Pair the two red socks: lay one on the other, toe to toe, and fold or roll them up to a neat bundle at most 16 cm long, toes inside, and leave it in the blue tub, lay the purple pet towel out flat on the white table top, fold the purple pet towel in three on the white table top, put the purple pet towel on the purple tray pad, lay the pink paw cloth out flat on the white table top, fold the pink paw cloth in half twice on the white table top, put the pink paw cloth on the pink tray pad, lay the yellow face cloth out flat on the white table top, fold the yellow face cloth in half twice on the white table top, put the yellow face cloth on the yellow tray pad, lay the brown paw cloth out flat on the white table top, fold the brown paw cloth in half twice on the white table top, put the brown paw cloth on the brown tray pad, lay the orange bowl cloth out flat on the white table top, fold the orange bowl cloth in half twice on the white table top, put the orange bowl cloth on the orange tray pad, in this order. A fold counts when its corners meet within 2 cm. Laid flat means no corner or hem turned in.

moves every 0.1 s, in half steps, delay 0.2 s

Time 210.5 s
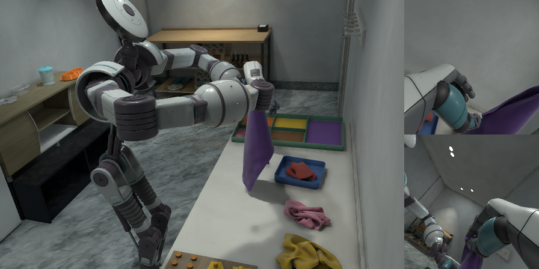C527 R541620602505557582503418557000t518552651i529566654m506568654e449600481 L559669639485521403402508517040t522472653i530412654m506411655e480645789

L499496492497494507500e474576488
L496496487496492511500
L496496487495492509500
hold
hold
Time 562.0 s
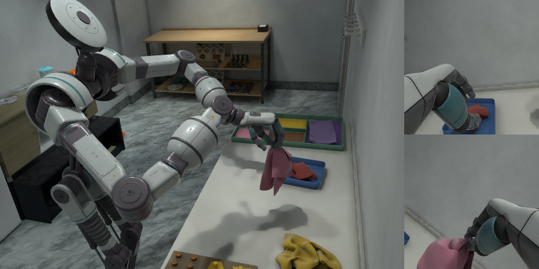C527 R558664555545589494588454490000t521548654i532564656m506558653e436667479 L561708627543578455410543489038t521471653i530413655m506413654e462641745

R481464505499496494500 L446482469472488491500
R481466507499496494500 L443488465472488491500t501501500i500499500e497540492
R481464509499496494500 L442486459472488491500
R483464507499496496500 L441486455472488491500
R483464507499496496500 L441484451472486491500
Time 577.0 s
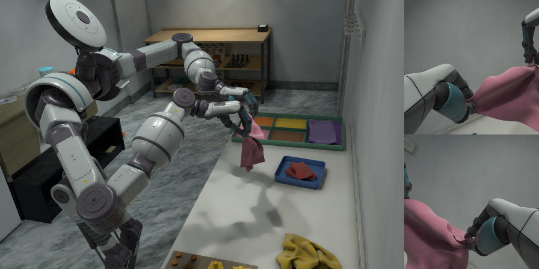C527 R529651549551586499586449499000t519550653i532564656m506556652e416663462 L540659605544581462423556530000t521446650i528431654m506434652e466612744

R494512501 L498482502515496491500
L498490500510498496500
hold
R500500500
hold
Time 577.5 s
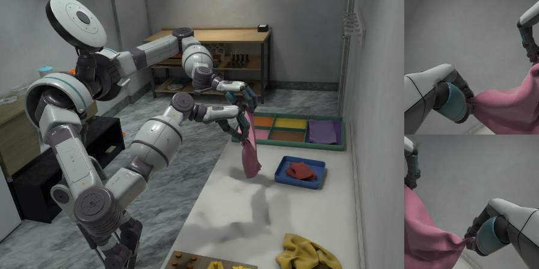C527 R527654549550587499587450499000t519550653i532565656m506556652e415664461 L539654606551582475426557536000t521445650i528431654m506435652e468606741

hold
hold
hold
hold
hold
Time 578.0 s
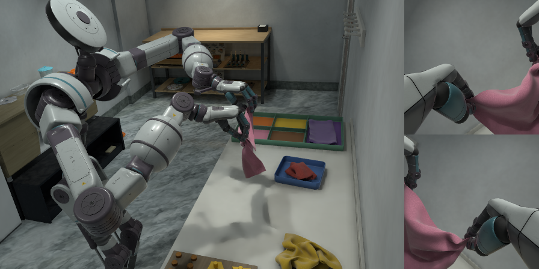C527 R527654549550587499587450499000t519550653i532565656m506556652e415664461 L539654606551582475426557536000t521445650i528431654m506435652e468606741

hold
hold
hold
hold
hold
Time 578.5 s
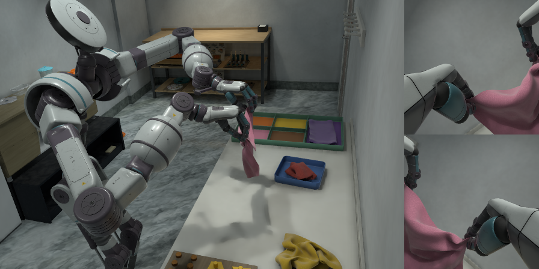C527 R527654549550587499587450499000t519550653i532565656m506556652e415664461 L539654606551582475426557536000t521445650i528431654m506435652e468606741

hold
hold
hold
hold
hold
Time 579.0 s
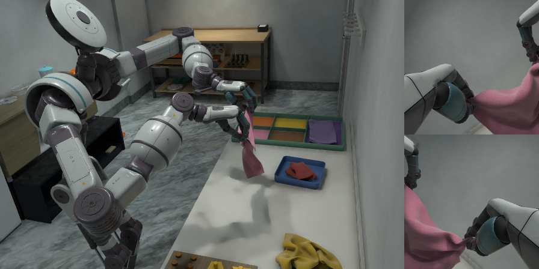C527 R527654549550587499587450499000t519550653i532565656m506556652e415664461 L539654606551582475426557536000t521445650i528431654m506435652e468606741

hold
hold
hold
hold
hold
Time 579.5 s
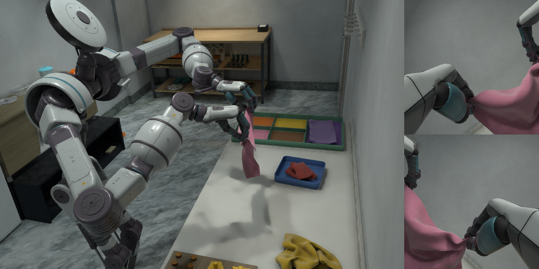C527 R527654549550587499587450499000t519550653i532565656m506556652e415664461 L539654606551582475426557536000t521445650i528431654m506435652e468606741

hold
hold
hold
hold
hold
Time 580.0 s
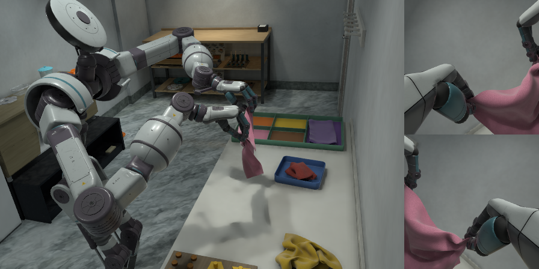C527 R527654549550587499587450499000t519550653i532565656m506556652e415664461 L539654606551582475426557536000t521445650i528431654m506435652e468606741

hold
hold
hold
hold
hold
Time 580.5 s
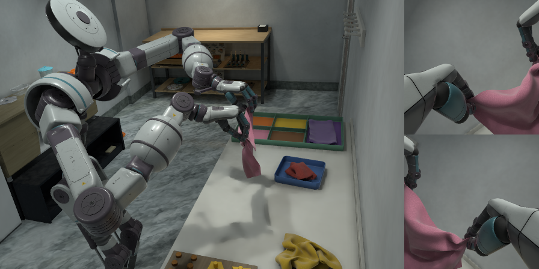C527 R527654549550587499587450499000t519550653i532565656m506556652e415664461 L539654606551582475426557536000t521445650i528431654m506435652e468606741

hold
hold
hold
hold
hold
